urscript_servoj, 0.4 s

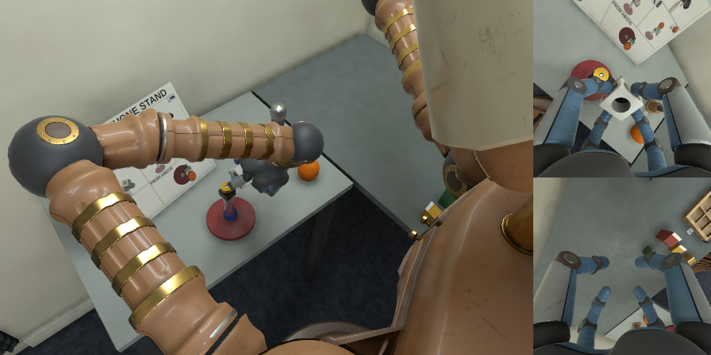R joints 30 100 87 117 80 88 -39, 120 -760 268, 0 0 -100, 31 95 0, 70, tips 0 -45 179, 45 0 179, 0 45 179, -45 0 179. L joints 2 105 -108 124 -118 85 124, 535 -145 195, 57 -2 -82, 82 -4 57, 52, tips 0 35 179, 38 0 179, 0 -37 179, -34 0 179. Torso joints 305. Camera 103 276 973, 39 -45 -80, -75 -66 0
servoj([0.5293, 1.7437, 1.5256, 2.0376, 1.3993, 1.5372, -0.6837]) # right
rq_move(164) # right
set_thumb([0.000, -0.045, 0.179]) # right
set_index([0.045, 0.000, 0.179]) # right
set_middle([0.000, 0.045, 0.179]) # right
set_ring([-0.045, 0.000, 0.179]) # right
servoj([0.0383, 1.8341, -1.8807, 2.1633, -2.0582, 1.4893, 2.1616]) # left
rq_move(187) # left
set_thumb([0.000, 0.035, 0.179]) # left
set_index([0.038, 0.000, 0.179]) # left
set_middle([0.000, -0.037, 0.179]) # left
set_ring([-0.034, 0.000, 0.179]) # left
set_torso([0.305])

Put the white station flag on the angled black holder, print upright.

servoj([0.5302, 1.7437, 1.5259, 2.0373, 1.3995, 1.5373, -0.6843]) # right
set_index([0.044, 0.000, 0.179]) # right
servoj([0.0314, 1.8657, -1.8280, 2.1860, -1.9969, 1.5225, 2.1658]) # left
rq_move(176) # left
set_thumb([0.000, 0.042, 0.179]) # left
set_index([0.044, 0.000, 0.179]) # left
set_middle([0.000, -0.043, 0.179]) # left
set_ring([-0.042, 0.000, 0.179]) # left
